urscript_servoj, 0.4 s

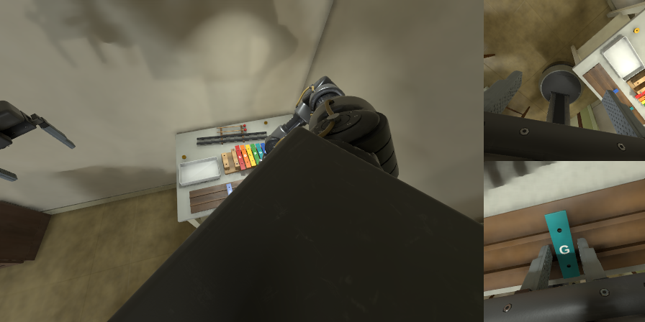R joints 46 63 -111 110 -33 -35 -24, 246 -407 30, 1 0 -100, -57 -82 0, 36. L joints 117 6 -109 71 -84 31 152, 590 102 503, 0 0 -100, 0 -100 0, 110. Torso joints 916. Base. Head -49 57. Camera 96 -53 818, 36 -41 -84, -75 -66 0
servoj([0.8087, 1.1062, -1.9441, 1.9197, -0.5761, -0.6185, -0.4229]) # right
rq_move(171) # right
servoj([2.0416, 0.1038, -1.9086, 1.2448, -1.4623, 0.5327, 2.6604]) # left
rq_move(0) # left
set_torso([0.916])
set_base([0.000, 0.000, 0.0000])
set_head([-0.8508, 1.0007])

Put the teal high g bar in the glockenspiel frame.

servoj([0.7951, 1.0944, -1.9445, 1.8991, -0.5581, -0.6153, -0.4337]) # right
set_head([-0.8489, 1.0008])
